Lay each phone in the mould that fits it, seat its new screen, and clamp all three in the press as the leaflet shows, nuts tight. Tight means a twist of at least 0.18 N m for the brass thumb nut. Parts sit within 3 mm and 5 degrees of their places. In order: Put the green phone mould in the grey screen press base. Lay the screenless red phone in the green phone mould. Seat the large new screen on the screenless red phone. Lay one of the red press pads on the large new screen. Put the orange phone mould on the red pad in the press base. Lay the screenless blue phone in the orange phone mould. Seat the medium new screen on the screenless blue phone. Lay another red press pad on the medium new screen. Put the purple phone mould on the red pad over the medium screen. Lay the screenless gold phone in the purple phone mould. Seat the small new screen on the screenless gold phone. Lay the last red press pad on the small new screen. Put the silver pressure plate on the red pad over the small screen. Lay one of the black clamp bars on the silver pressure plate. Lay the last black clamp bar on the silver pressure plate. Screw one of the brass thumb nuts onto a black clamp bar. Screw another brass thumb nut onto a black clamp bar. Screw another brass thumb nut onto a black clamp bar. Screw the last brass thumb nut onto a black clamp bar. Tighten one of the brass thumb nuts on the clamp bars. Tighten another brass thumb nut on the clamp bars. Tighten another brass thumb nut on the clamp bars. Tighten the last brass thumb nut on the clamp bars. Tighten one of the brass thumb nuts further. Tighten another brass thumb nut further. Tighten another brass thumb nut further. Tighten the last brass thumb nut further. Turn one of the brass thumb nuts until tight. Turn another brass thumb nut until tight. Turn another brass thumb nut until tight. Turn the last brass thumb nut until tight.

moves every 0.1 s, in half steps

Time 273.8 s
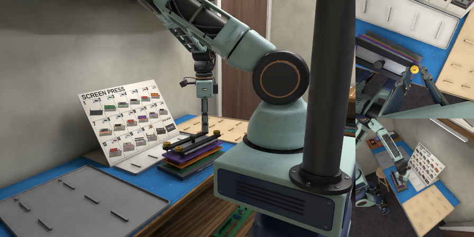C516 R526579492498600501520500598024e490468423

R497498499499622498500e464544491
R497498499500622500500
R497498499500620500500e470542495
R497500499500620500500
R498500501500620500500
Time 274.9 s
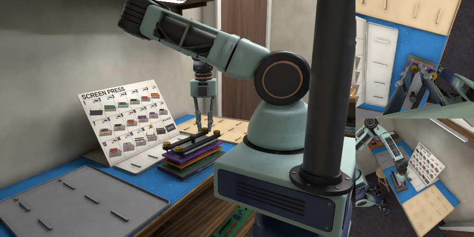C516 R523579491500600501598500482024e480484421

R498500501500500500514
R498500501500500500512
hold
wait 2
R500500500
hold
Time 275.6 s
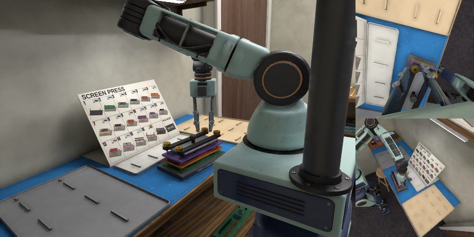C516 R523579491500600502598500482037e480484421

hold
R502500499500494500500
R500494500500464500500
R500488500500428500500
R501484502500402500500e516466496
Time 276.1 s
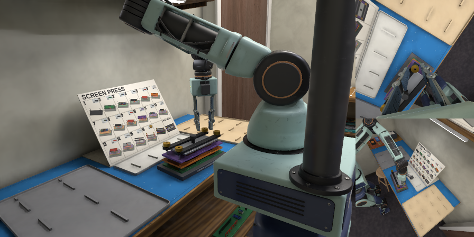C516 R524578491499600501598500519037e481480421

R500484500500390500500e518464496
R496482496502386499500e521456487
R490480489500384500500e524450481
R486478485500386500500e528448479
R484476486500384500500e531446478
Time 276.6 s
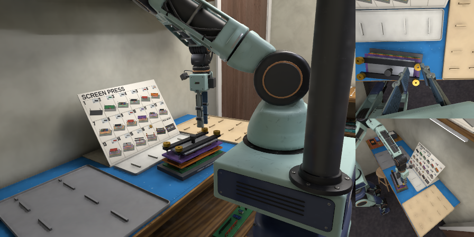C516 R523572490498600501531500595037e487468418

R476484479500384500500e531448473
R470494471500384500500e529452470
R464500464500384500500
R464500464500386500500
R464500464499386498500
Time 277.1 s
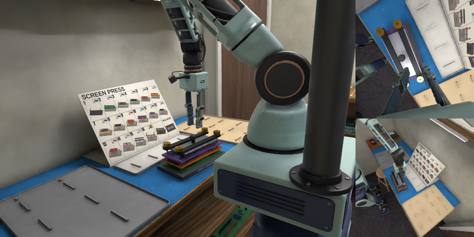C516 R516571484498600500439499579037e497454410

R462500465499384498500e537464479
R462498465498384501500e538466481
R462498465498386501500e539468485
R464498464500384500500e541470488
R463500462500384500500e538472490
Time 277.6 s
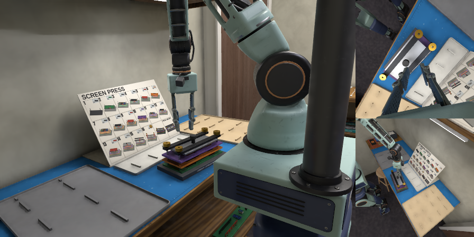C516 R503571474501600499404500472037e507445405

R465500462498384501500e537476493
R465502462498384501500e534480496
R465502466500386500500e529484499
R467502470500386500500e523488502
R467502470500384500500e521490503
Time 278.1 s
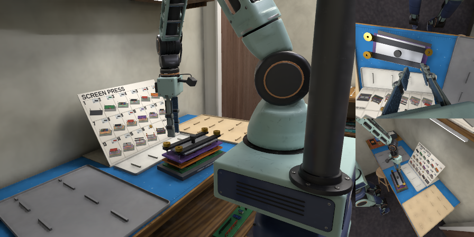C516 R492571464502600500481500402037e515440404

R472504471500386500500e519492506
R479510479498386501500e515496513
R487516488498386501500e510500520
R492520493500384500500
R492518493500384500500
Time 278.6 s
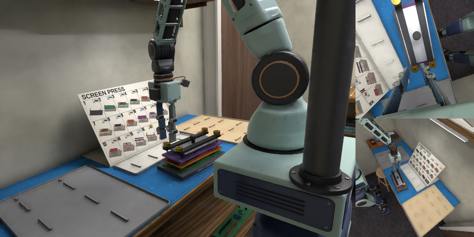C516 R488575457502600501578500437037e519439408

R496516496500384500500
R498516501500386500500
R500514500500396500500
R500512500499414503463
R502506499498450501500
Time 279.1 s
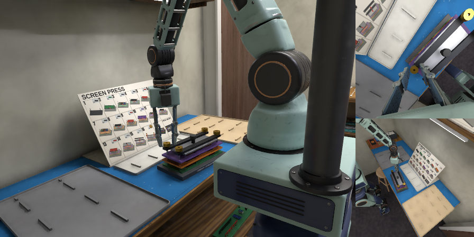C516 R489579457500600502598500520036e522440415

R502502499500484500500
hold
hold
hold
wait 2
R505500502500552500500e485502487
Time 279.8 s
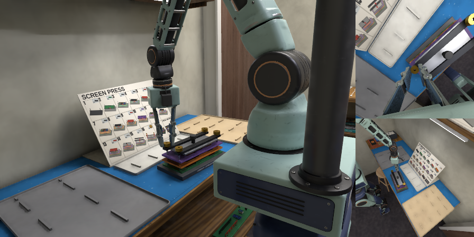C516 R488579456499600502596500527024e523440415

R505500502500602500500
R505500502499620498500
R504500500499620498500
R504500500499622498500
R504500498499624498500e470508472
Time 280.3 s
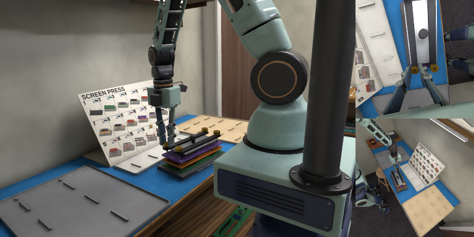C516 R487579457501600501573500432024e517441410

R504500498499624498500
R504500498499622498500
R504500498499620498500
R504500498499620498500e465512471
R502500499499620498500
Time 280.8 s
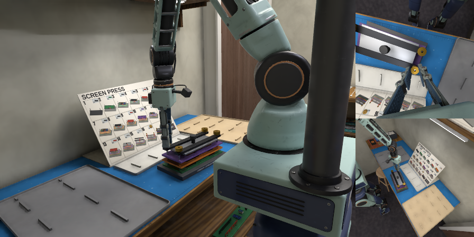C516 R487579459501600499469500405023e509443403

R502500499499620498500
R502500499499620498500e463520467
R501500497500620500500
R502500499500620500500
R502500499499620498500e458528465
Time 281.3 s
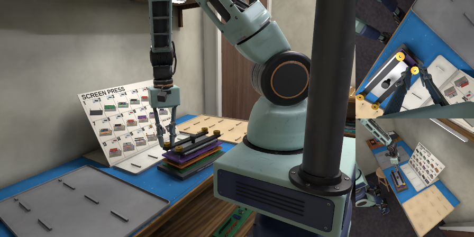C516 R488579460500600498403499475023e501448395

R503502501499622498500
R503502501499620498500
R503502501501620497500e456540466
R503502501501618497500
R503502501499620498500e457546468
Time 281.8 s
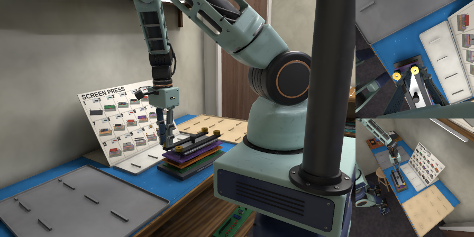C516 R489579459498600499445499583023e490457387

R503502501499620498500
R503502501499620498500
R504502500499620498500e463548476
R504502500499620498500
R504502500499618498500
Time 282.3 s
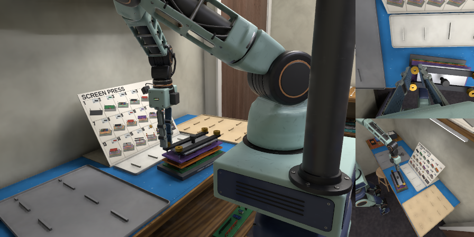C516 R489579457498600501551500586023e481469380

R504502500499620498500e472548485
R504502500499614498500
R504502498499570498500
R504502498499524498500
hold
